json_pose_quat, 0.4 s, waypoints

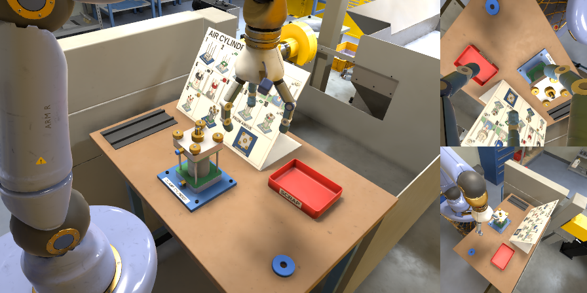R 441 -94 285, 0 -1 -100, -23 97 -1, 101, tips 0 -62 147, 49 28 147, -49 28 147. Base. Camera 1 -407 646, 57 52 -64, 69 -72 3
{"arm": {"position": [0.441, -0.094, 0.285], "rotation": [0.001, 0.118, -0.993, 0.004], "gripper": 0.101, "thumb": [0.000, -0.062, 0.147], "index": [0.049, 0.028, 0.147], "middle": [-0.049, 0.028, 0.147]}, "base": [0.000, 0.000, 0.000]}

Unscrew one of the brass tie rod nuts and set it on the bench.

{"arm": {"position": [0.453, -0.035, 0.274], "rotation": [0.002, 0.211, -0.977, 0.000], "gripper": 0.071, "thumb": [0.000, -0.049, 0.147], "index": [0.034, 0.019, 0.147], "middle": [-0.034, 0.019, 0.147]}}
